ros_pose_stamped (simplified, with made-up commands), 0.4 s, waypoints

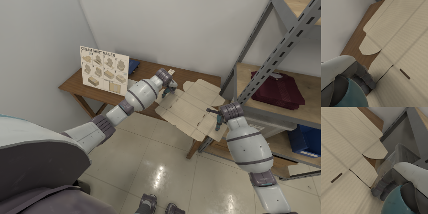R 610 -206 27, -15 -9 -98, 97 -23 -13, 73, tips 22 11 153, 30 103 154, 6 105 154. L 750 193 28, 0 27 -96, -90 42 12, 75, tips 22 -11 154, 29 -106 154, 6 -105 155. Base. Camera 100 24 756, 56 20 -80, 33 -94 0
right_pose: {position: {x: 0.6101, y: -0.2060, z: 0.0267}, orientation: {x: -0.778, y: -0.622, z: 0.089, w: 0.011}}
right_gripper: {position: 0.0726}
right_thumb: {thumb_x: 0.0216, thumb_y: 0.0111, thumb_z: 0.1529}
right_index: {index_x: 0.0301, index_y: 0.1032, index_z: 0.1542}
right_middle: {middle_x: 0.0056, middle_y: 0.1050, middle_z: 0.1544}
left_pose: {position: {x: 0.7499, y: 0.1930, z: 0.0281}, orientation: {x: -0.525, y: 0.840, z: 0.116, w: 0.073}}
left_gripper: {position: 0.0747}
left_thumb: {thumb_x: 0.0215, thumb_y: -0.0108, thumb_z: 0.1536}
left_index: {index_x: 0.0287, index_y: -0.1065, index_z: 0.1544}
left_middle: {middle_x: 0.0059, middle_y: -0.1054, middle_z: 0.1549}
base: {forward: 0.0000, left: 0.0000, turn_left: 0.000}

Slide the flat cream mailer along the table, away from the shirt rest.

right_pose: {position: {x: 0.6085, y: -0.2059, z: 0.0238}, orientation: {x: -0.776, y: -0.624, z: 0.090, w: 0.018}}
right_gripper: {position: 0.0732}
right_thumb: {thumb_x: 0.0215, thumb_y: 0.0110, thumb_z: 0.1529}
right_index: {index_x: 0.0300, index_y: 0.1037, index_z: 0.1552}
right_middle: {middle_x: 0.0056, middle_y: 0.1055, middle_z: 0.1544}
left_pose: {position: {x: 0.7450, y: 0.1924, z: 0.0253}, orientation: {x: -0.527, y: 0.838, z: 0.124, w: 0.064}}
left_gripper: {position: 0.0738}
left_thumb: {thumb_x: 0.0216, thumb_y: -0.0108, thumb_z: 0.1536}
left_index: {index_x: 0.0310, index_y: -0.1037, index_z: 0.1545}
left_middle: {middle_x: 0.0060, middle_y: -0.1055, middle_z: 0.1549}
